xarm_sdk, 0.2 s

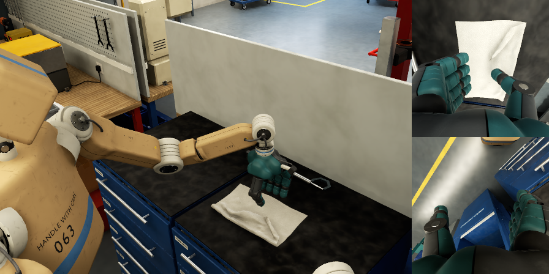R 660 -242 179, 0 0 -100, 0 100 0, 156, tips 0 -96 181, 43 93 184, 14 93 184, -14 93 184, -43 93 184. L 588 439 93, 5 3 -100, -60 -80 -5, 51, tips 0 40 180, 43 -36 183, 14 -36 183, -14 -36 183, -43 -36 183. Camera 522 -673 1001, -10 85 -52, 99 7 -7
right.set_servo_cartesian([660.1, -241.6, 178.8, -179.9, -0.2, -180.0])
right.set_gripper_position(850)
right.move_thumb(0.0, -95.8, 180.6)
right.move_index(42.7, 92.9, 183.7)
right.move_middle(14.2, 92.9, 183.7)
right.move_ring(-14.2, 92.9, 183.7)
right.move_little(-42.7, 92.9, 183.7)
left.set_servo_cartesian([588.1, 438.9, 92.7, -176.9, -1.2, -37.0])
left.set_gripper_position(275)
left.move_thumb(0.0, 40.0, 180.5)
left.move_index(42.7, -36.4, 183.4)
left.move_middle(14.2, -36.4, 183.4)
left.move_ring(-14.2, -36.4, 183.4)
left.move_little(-42.7, -36.4, 183.4)

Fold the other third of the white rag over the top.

right.set_servo_cartesian([660.2, -241.6, 178.5, -179.8, -0.1, -180.0])
left.set_servo_cartesian([569.2, 446.5, 96.1, -178.8, -1.0, -28.4])
left.move_thumb(0.0, 40.1, 180.4)
left.move_index(42.7, -36.3, 183.3)
left.move_middle(14.2, -36.3, 183.3)
left.move_ring(-14.2, -36.3, 183.3)
left.move_little(-42.7, -36.3, 183.3)
